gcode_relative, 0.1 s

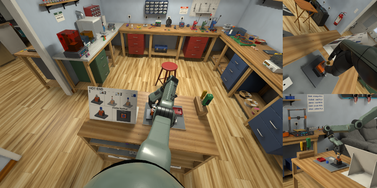R 658 -221 138, 0 0 -100, -9 100 0, 12, tips 20 33 148, 21 78 150, 8 53 89, -13 49 79. Base. Camera 110 -14 865, 69 -12 -71, -17 -98 0

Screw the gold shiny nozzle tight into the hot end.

G91 G1 X0.0 Y0.0 Z0.0 A0.0 B0.0 C0.0 S15.3
M100 (thumb) -0.1 1.1 -0.1
M100 (index) 0.1 -1.9 -0.1
